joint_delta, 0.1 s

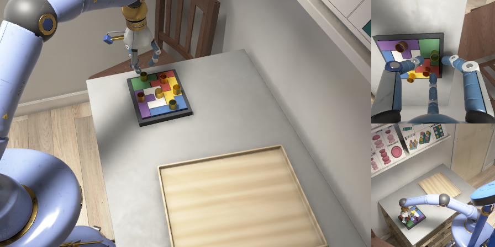R joints -51 49 -7 66 5 66 -17, 459 430 103, 1 -1 -100, 48 88 -1, 42, tips 0 -29 147, 25 14 146, -25 15 146. Torso joints 545. Base. Camera 393 -410 864, 15 59 -79, 97 -24 1

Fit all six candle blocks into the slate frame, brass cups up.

R496448495547499506497504t500498500i502501500m498501500
